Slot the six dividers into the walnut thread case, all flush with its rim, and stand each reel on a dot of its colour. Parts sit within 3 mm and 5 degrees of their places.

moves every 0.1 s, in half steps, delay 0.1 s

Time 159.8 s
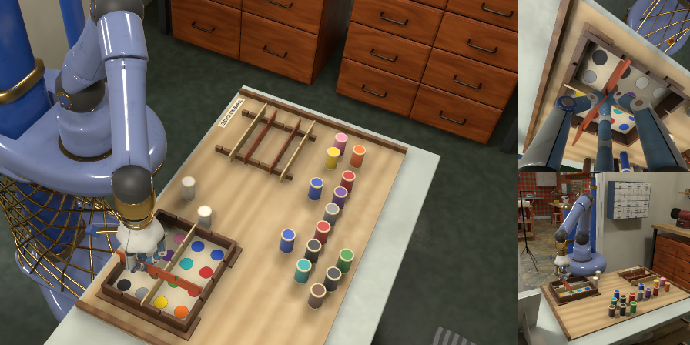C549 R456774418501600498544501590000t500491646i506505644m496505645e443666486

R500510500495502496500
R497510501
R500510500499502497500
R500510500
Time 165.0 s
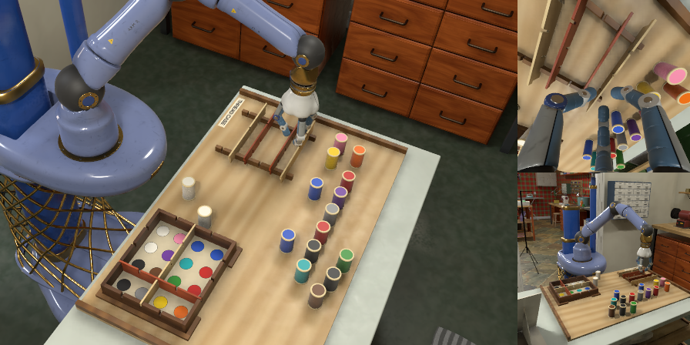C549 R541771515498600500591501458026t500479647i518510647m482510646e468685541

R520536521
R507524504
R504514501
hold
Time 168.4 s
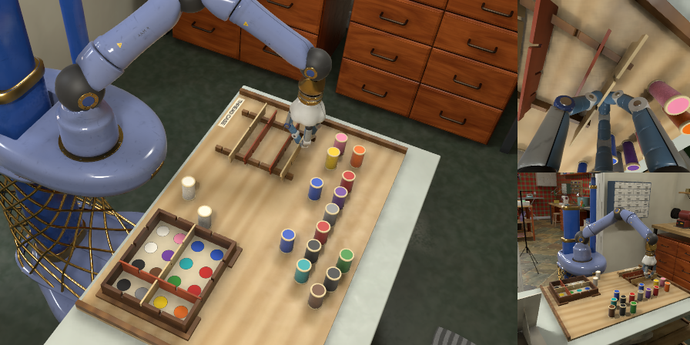C549 R544779519499600500590501457000t500490645i506504645m496504646e471689542

R485424487e474468496
R460426462
R436444437
R420472417
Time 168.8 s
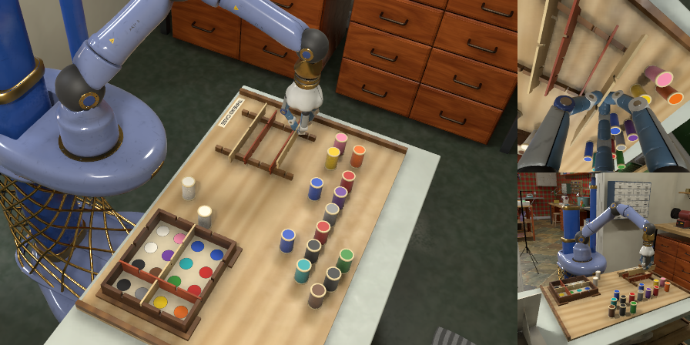C549 R539765514500600501590500457000t500490645i506504645m496504646e466682541

R410490407
R408496402e456456467
R407496404e459464465
R410496409e457466463
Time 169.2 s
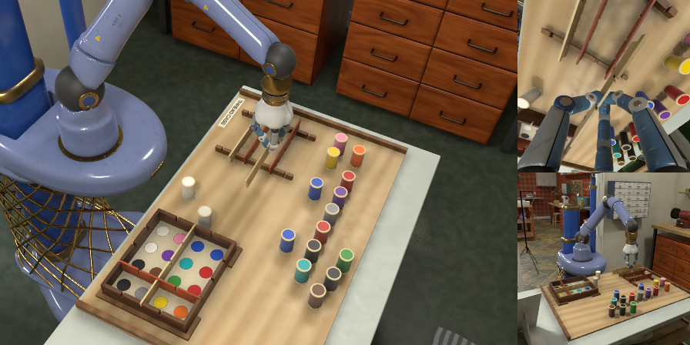C549 R517763491500600501590500457000t500490645i506504645m496504646e453668531

R409496407e459468459
R407500404e465474459
R409502405e471480459
R409502407e473482460
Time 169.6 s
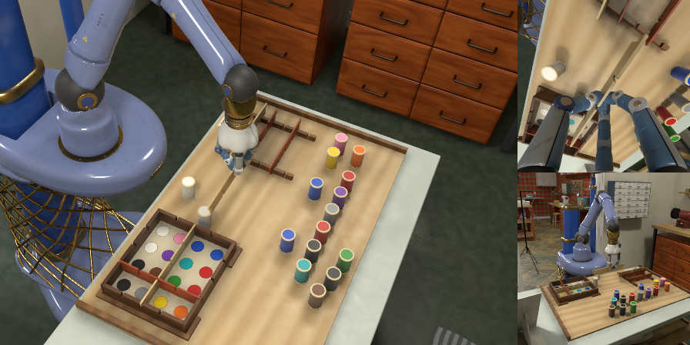C549 R499762474500600501590500457000t500490645i506504645m496504646e446663524

R408502409e477486461
R409504407497500501500e485492461
R410504407e494496462
R410502407e499500460
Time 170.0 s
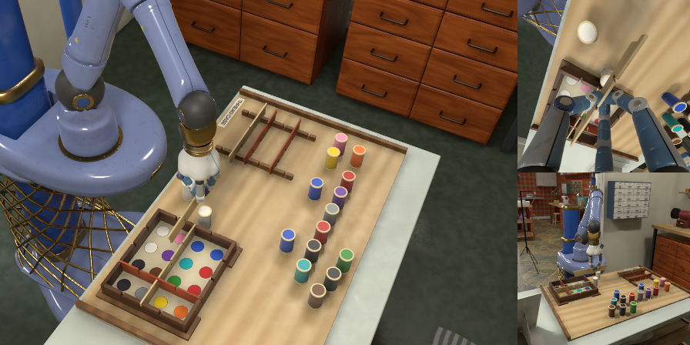C549 R477763451500600501590500457000t500490645i506504645m496504646e441660513

R413512412e512506458
R419530419
R441540436
R471540467
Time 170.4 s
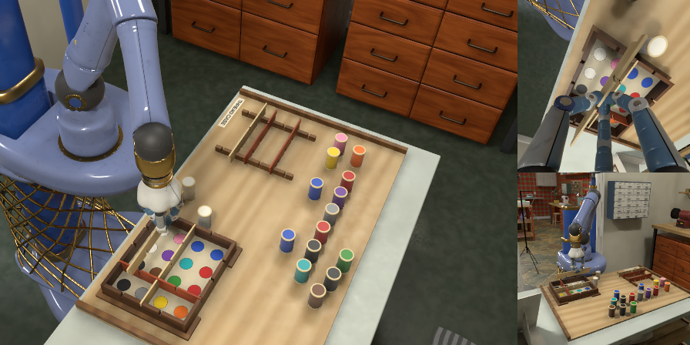C549 R462767436500600501590500457000t500490645i505504645m496504646e443662505

R489532490
R496518499
R499508497
hold
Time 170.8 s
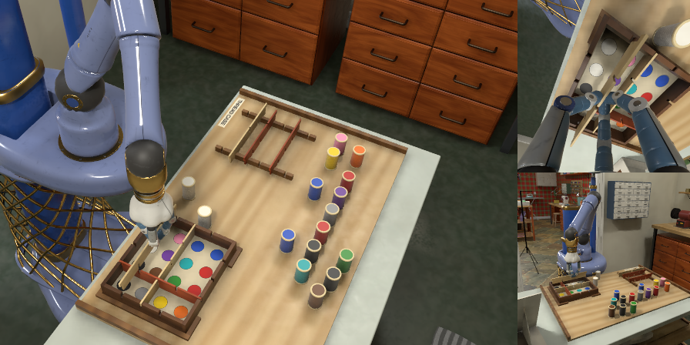C549 R459773433500600500590500457000t500490645i505504645m496504646e447664500

hold
hold
R499502502
R499508502497500501500
R500510500497502503500
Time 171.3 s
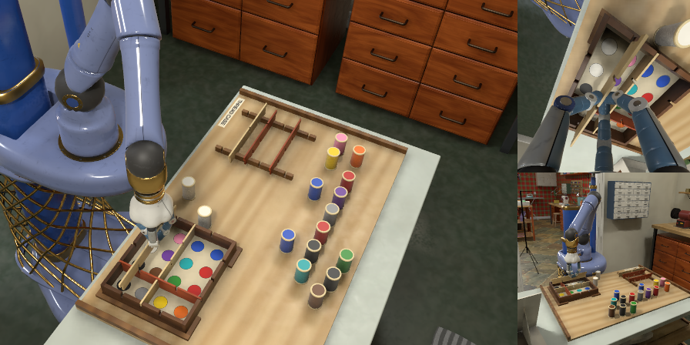C549 R459774433500600500590500457000t500490645i505504645m496504646e447664500

R502510501497502503500
R501510503497502503500
R499510502
R500510500497500501500
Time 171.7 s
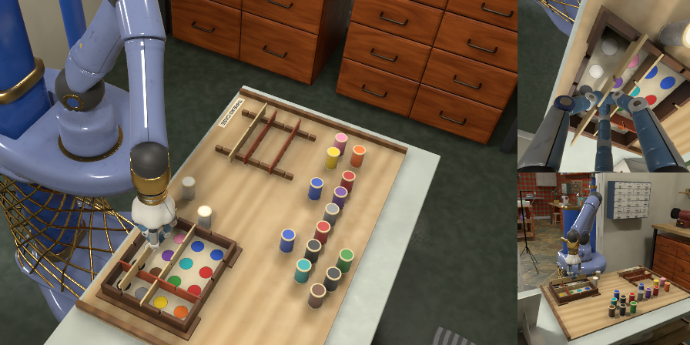C549 R459776434497600497590502456000t500490645i505504645m496504646e450665501

R500510500
R502510501
R500508500498500499500
R499506502
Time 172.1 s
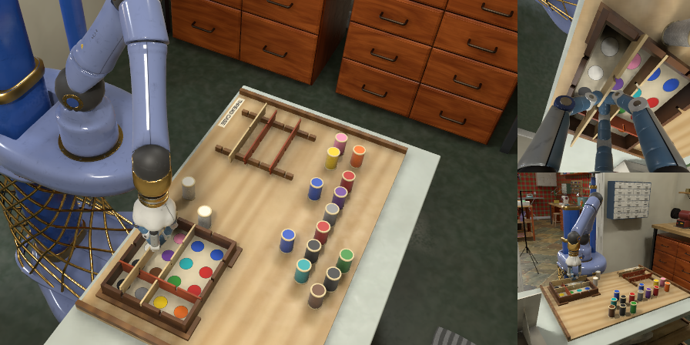C549 R459778434497600497590501456000t500490645i505504645m496504646e451666500

R501506504
R503506503
R502506501503500499500
R500506500504500499500
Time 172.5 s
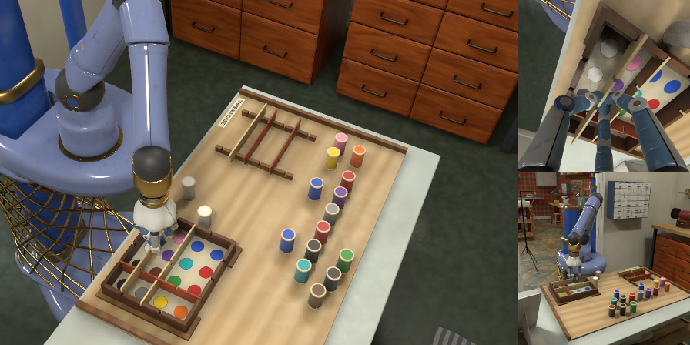C549 R459780434497600497590501456000t500490645i505504645m496504646e451666500

R498508499504500499500
R498510499503500499500
R498510499
R500510500
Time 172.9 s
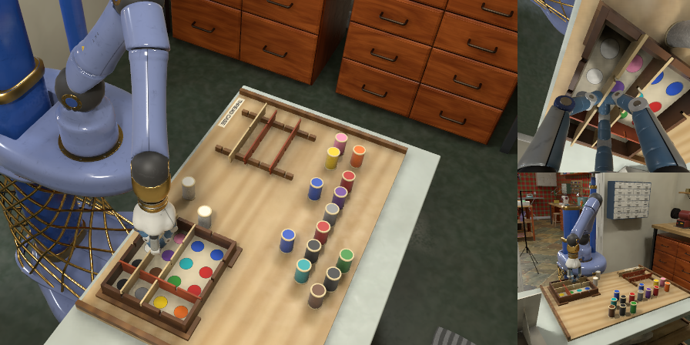C549 R459782434498600499590501456000t500490645i505504645m496504646e452667498

R498510499
R499510497
R501510498
R500508500
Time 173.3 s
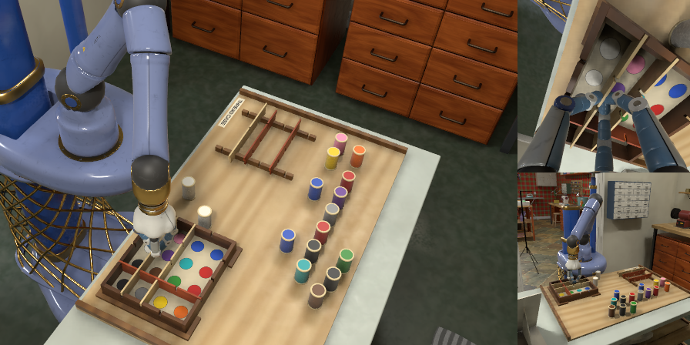C549 R459784434498600499590501456000t500490645i505504645m496504646e453668497

hold
R500502500
hold
Rt500524485i472483476m527483474
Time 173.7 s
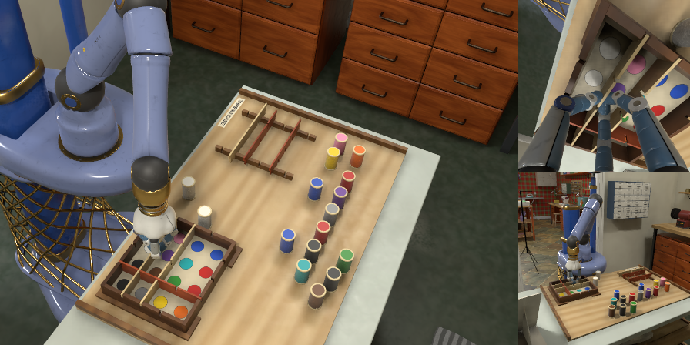C549 R459784434498600499590501456000t500490645i505504645m496504646e453668496

Rt500512493i485491490m515491489
Rt500499500i499500500m501500500
R503500499i501500500m499500500
Rt500499500i501500500m499500500
Rt500499499i501500499m499500499
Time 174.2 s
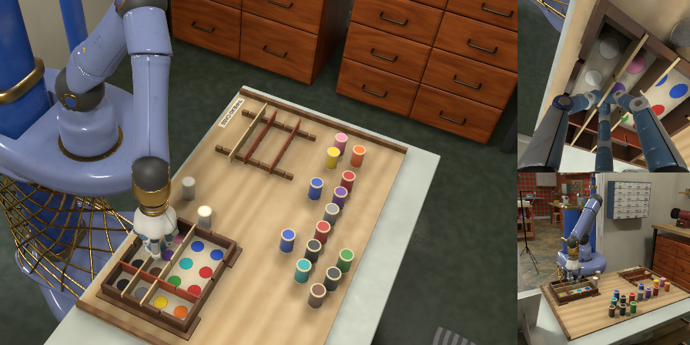C549 R459784434498600499590501456003t500488646i507505646m494505647e453668496

R502498501t500498499i502501499m498501499
R502484501t500493500i507503500m492504500e499498510
R503462499t500494501i504502501m494503500
R508442513t500494501i507504501m492504500
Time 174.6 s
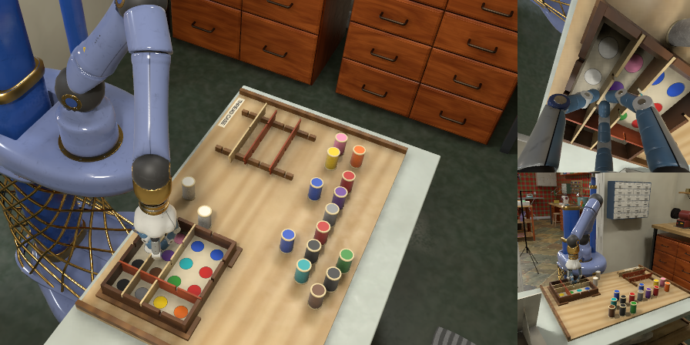C549 R460782434498600499590501456013t500482646i511507645m489507646e453668497

R518426535i506503501m494503501
R534436564t500499500
R551466588e456476557
R562488605502500501500m499500500e467484555
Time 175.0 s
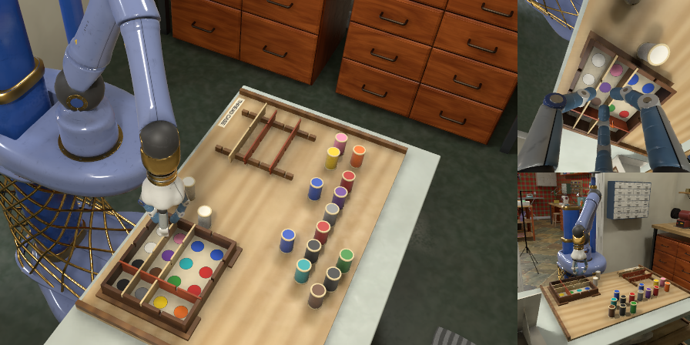C549 R465769444498600498590501456025t500479646i517510646m483510647e443662507

R566498608e474492546
R567500609503500499500e481496540
R567500609e488498538
R567500610503498499500e496502539
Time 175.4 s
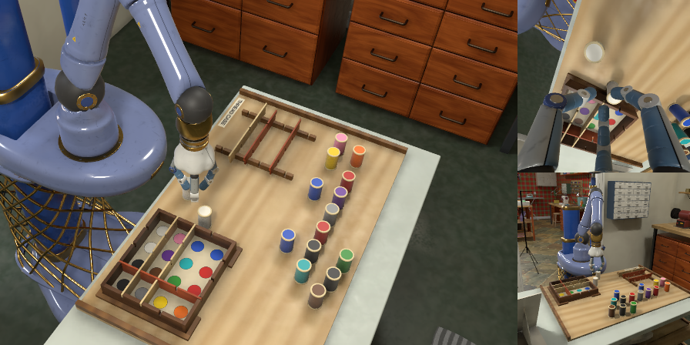C549 R480768467498600498590501456025t500479646i518510647m482510647e437659518

R567500610e503506541
R567500609e509510543
R569502611e516514547
R567502610503500497500e518518548
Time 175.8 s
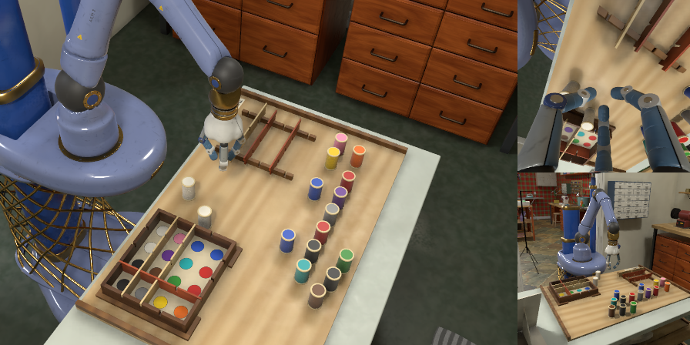C549 R495768490498600498590501456025t500479646i518510647m482510647e438660528

R563498609e516518547
R563498609e518522548
R565500610e524528550
R562512605e530536550
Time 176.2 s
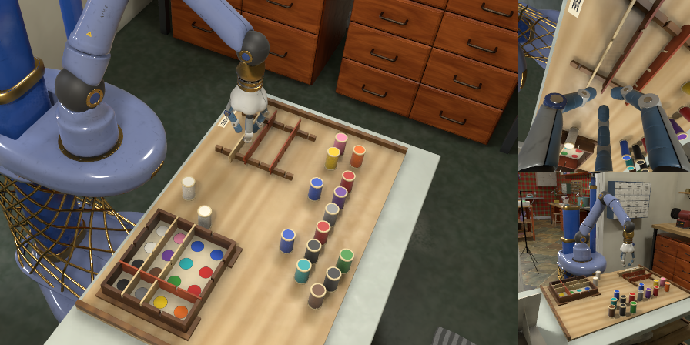C549 R509768514499600499590500456025t500479646i518510647m482510647e442665539

R559526597e537540548
R545536569e532536536
R524538535e525526521
R509530511e514514509
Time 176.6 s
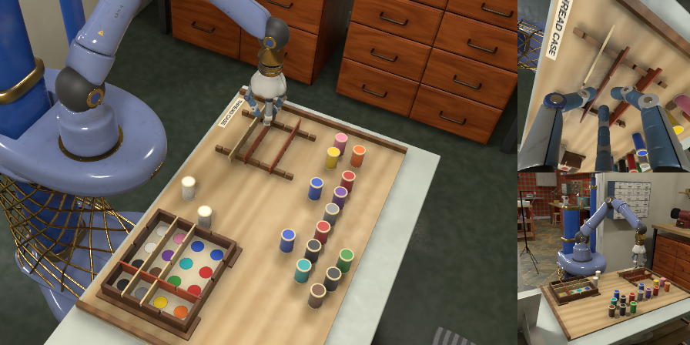C549 R520774532499600499590501457025t500479646i518510647m482510647e449673549

R503518503
R500510500
R500504500
hold
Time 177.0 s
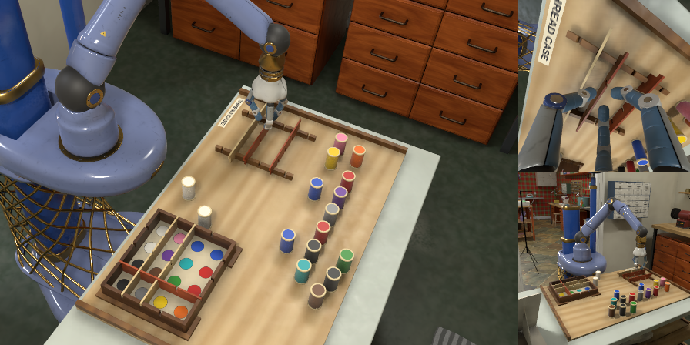C549 R521777533499600500590500457025t500479646i518510647m482510647e451675551

hold
R501500498
R501508496500498500500
R501518496
R501524496
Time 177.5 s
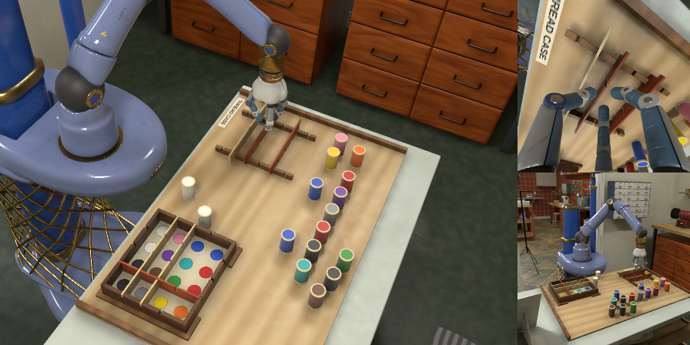C549 R521779532499600500590500457025t500479646i518510647m482510647e452676550

R501522498
R502520501
R500516500
R500508500
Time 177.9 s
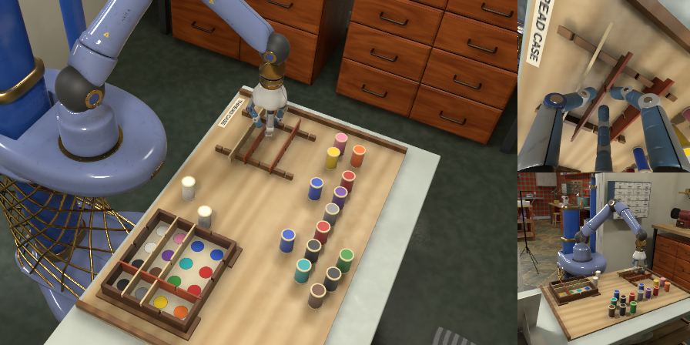C549 R521783532499600500590501457025t500479646i518510647m482510647e454678551

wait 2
Rt500502500i498499500m503498500
Rt500504500i496498500m505497500
Rt500504500i496498500
Rt500504500i496498500m505497500
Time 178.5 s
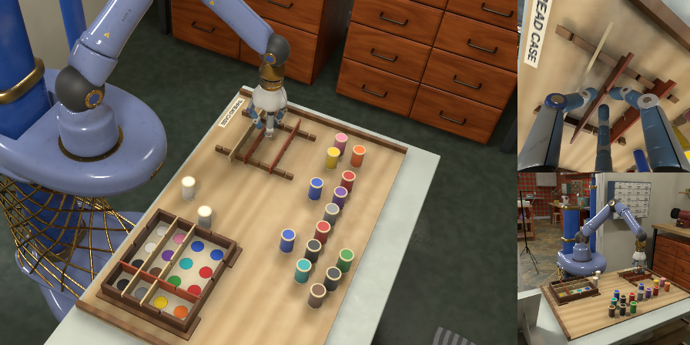C549 R521784532499600500590500457021t500481646i516509647m484509647e455678551

Rt500504500i496497500m505497500
Rt500504500i496497500m505497500
Rt500504501i495497500m505497500
Rt500504501i495498500m505497500
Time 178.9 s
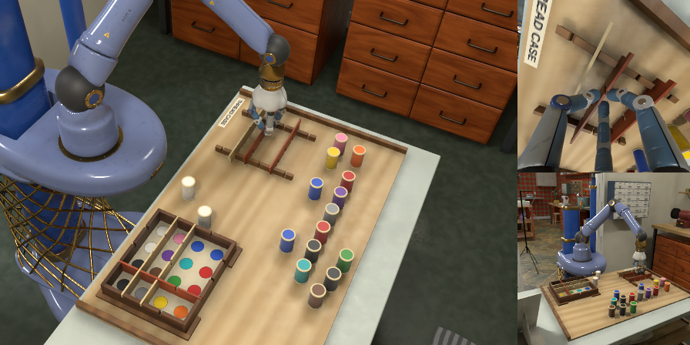C549 R521784532499600500590500457010t500486646i512506647m490506647e455678551

Rt500499500i495497500m501499499
Rt500499499i495497499
Rt500509496i493496496m509494495
Rt500520491i482489486m521488486
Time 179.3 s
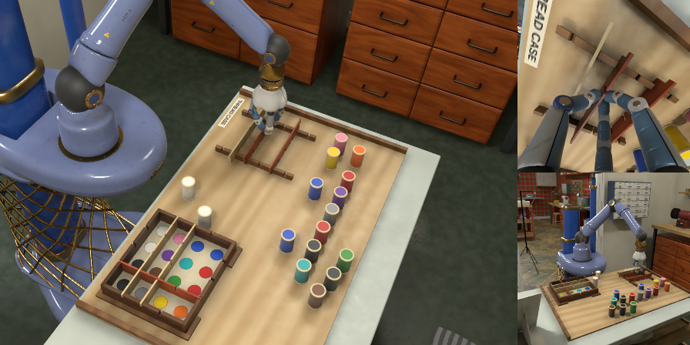C549 R521784532499600500590500457005t500486647i507504647m492505647e455678551

Rt500527484i472483474m531482474
R500498500t500528481i470482471m532481470
R500486500
R500468500t500527482m531481471
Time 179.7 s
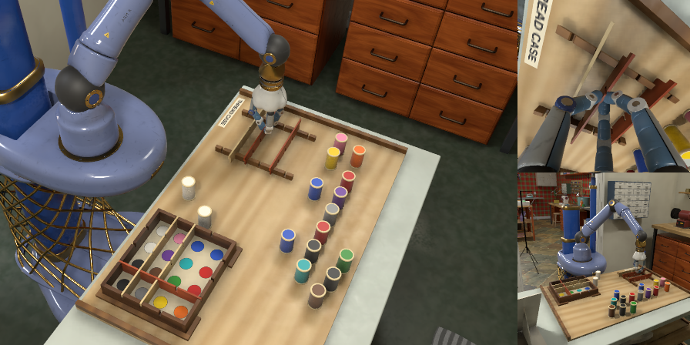C549 R521784532499600500590501457000t500490646i505504646m495504646e454677551

R499442497
R494424492500502500500i471482472e468472487
R483422463500508500500e465468478
R471434429500518500500e467464466
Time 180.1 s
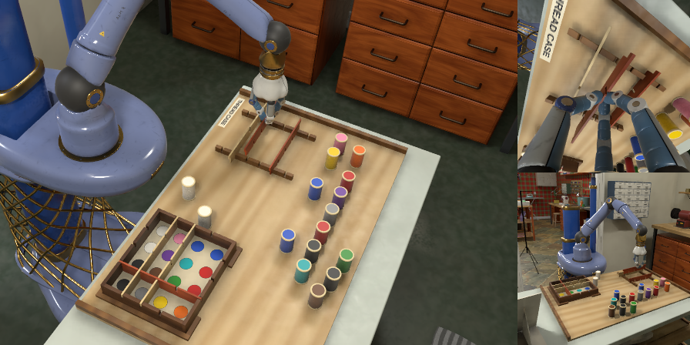C549 R520770531500600500590500456000t500490646i505504646m495504646e447671547

R459458400500532500500e475468460
R453484386499544502500e487478462
R452498383499552502500e497488470
R453502386499560502500e506494477
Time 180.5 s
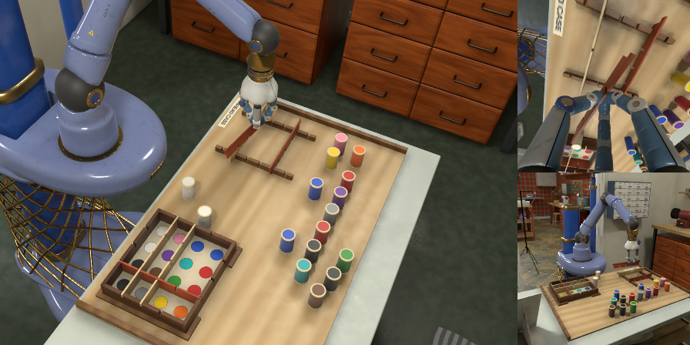C549 R512763512500600501578500438000t500490646i505504646m495504646e444666541

R453504386499566502500e515500480
R454504384499568502500e524506478
R453500379497570501500e531508476
R451498379497570501500e538512473
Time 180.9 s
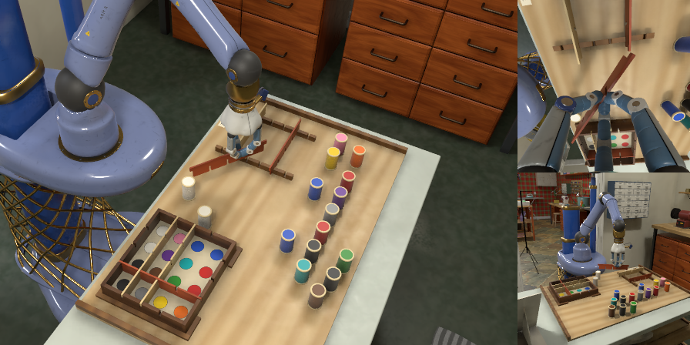C549 R502763487500600501540501409000t500490646i505504646m495504646e446666535

R451498381498568499500e543516466
R451498379498564499500e548520457
R451498381499558502500
R452502383499552502500
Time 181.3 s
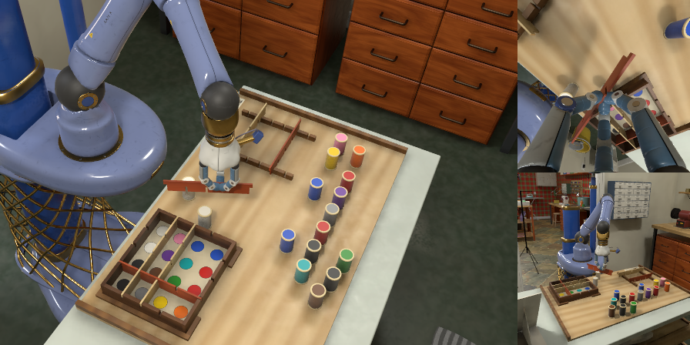C549 R491763461501600501490501400000t500490646i505504646m495504646e455669527

R454520390497540501500
R458538404498528499500
R474542439498516499500
R489534475e521520482
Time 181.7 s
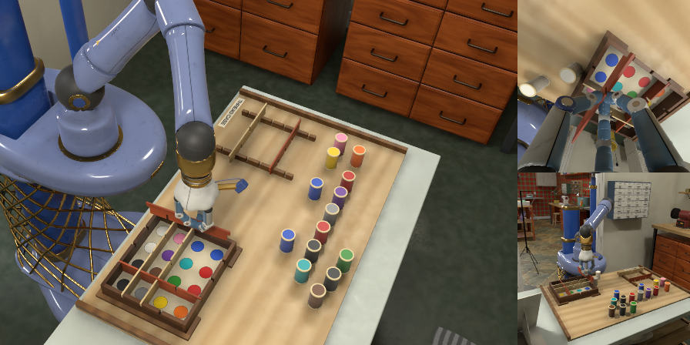C549 R480767437500600502459502409000t500490646i505504646m495504646e465675510

R499524497
R502514501
hold
R501502503
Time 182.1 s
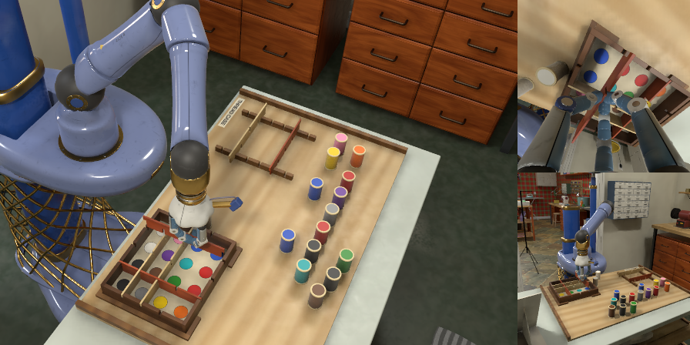C549 R479773434500600501457501410000t500490646i505504646m495504646e468678507

hold
hold
hold
R500502500
R499506502501500503500
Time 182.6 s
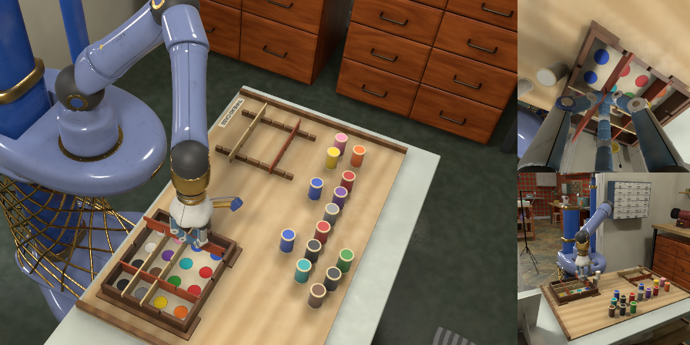C549 R479773434500600501457501410000t500490646i505504646m495504646e468678508

R501510503503500505500
R501510503503500505500
R500510500
R500510500501500503500
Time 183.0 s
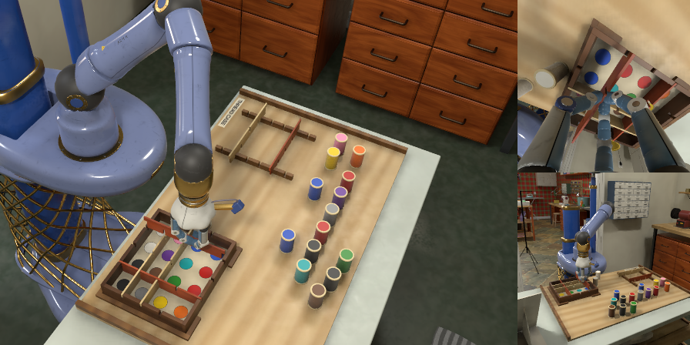C549 R479775435498600502457501410000t500490646i505504646m495504646e470679507

R500510500
R500510500
R500510500
R503510499502500501500
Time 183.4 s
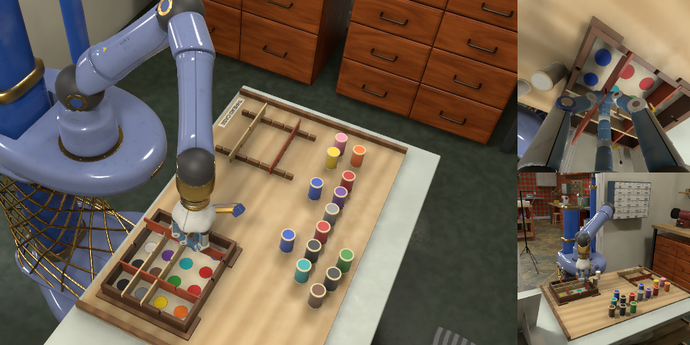C549 R479777435496600503457501410000t500490646i505504646m496504646e471681506

R505506497
R504504499
R502504501497500497500
R499506502497500495500
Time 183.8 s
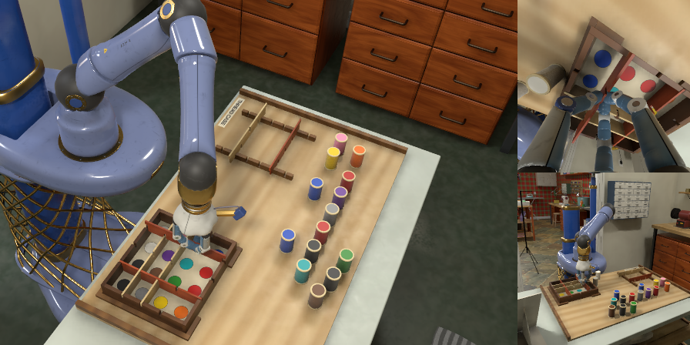C549 R480779434496600504457501410000t500490646i505504646m496504646e472682505

R497508501497500495500
R497510501
R497510501
R499510502
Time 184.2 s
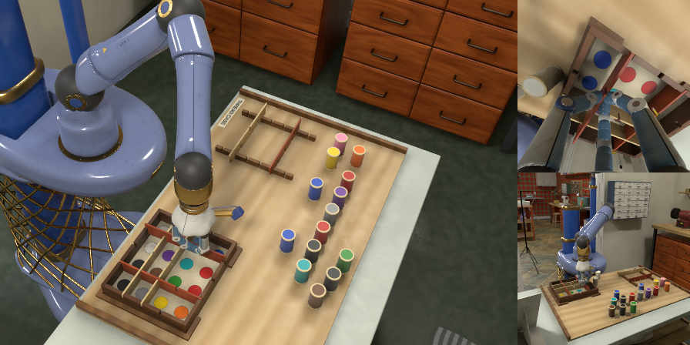C549 R480781435499600502457501410000t500490646i505504646m496504646e471681506

R500512500
R500516500
R501500498
R500500500
